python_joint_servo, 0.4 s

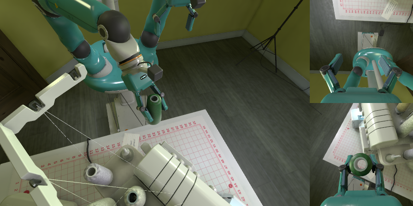R joints -33 34 71 -26 48 15, 614 49 329, 58 27 -77, 42 -91 -1, 46. L joints -28 16 58 -19 114 21, 404 170 436, 0 0 -100, 0 -100 0, 96. Torso joints 589. Camera 810 -31 684, -52 20 -83, 30 95 4
right.servo_j([-0.580, 0.589, 1.241, -0.453, 0.831, 0.265])
right.gripper.move(0.046)
left.servo_j([-0.491, 0.276, 1.017, -0.337, 1.996, 0.373])
left.gripper.move(0.096)
torso.move(0.589)

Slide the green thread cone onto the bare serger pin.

right.servo_j([-0.489, 0.616, 0.991, -0.463, 1.019, 0.240])
right.gripper.move(0.037)
left.servo_j([-0.489, 0.277, 1.016, -0.337, 1.996, 0.371])
